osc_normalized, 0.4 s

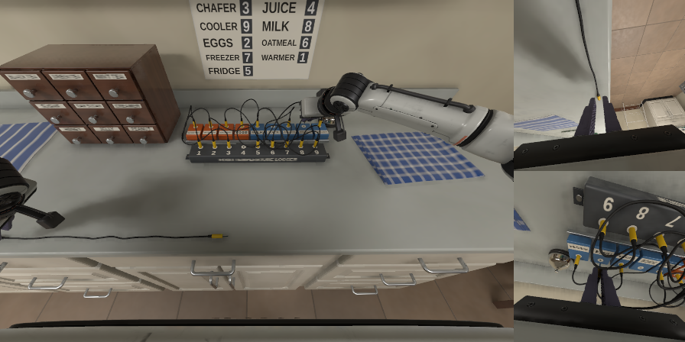R 703 -178 80, 71 7 -70, -9 100 0, 9. L 306 582 50, -1 71 -71, -100 -2 0, 17. Base. Head 0 50. Camera 147 0 451, 64 0 -77, 0 -100 0

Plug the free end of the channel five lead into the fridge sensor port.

[0.003, -0.002, -0.021, 0.000, 0.000, 0.000, 1.00, 0.000, 0.000, 0.000, 0.000, 0.000, 0.000, 0.74, 0.000, 0.000, 0.000, 0.000, 0.000]
